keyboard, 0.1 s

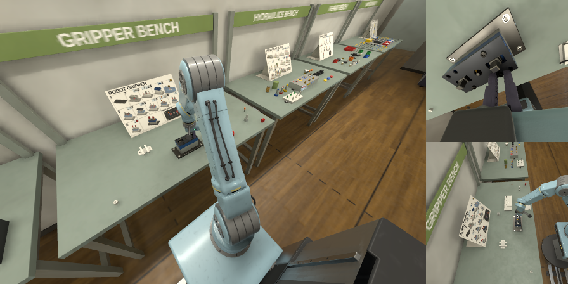R -123 569 574, 0 100 0, 96 0 30, 11. Base. Camera 666, 0 73 68, 100 0 0

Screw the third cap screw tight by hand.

> d1 s1 q13 x1
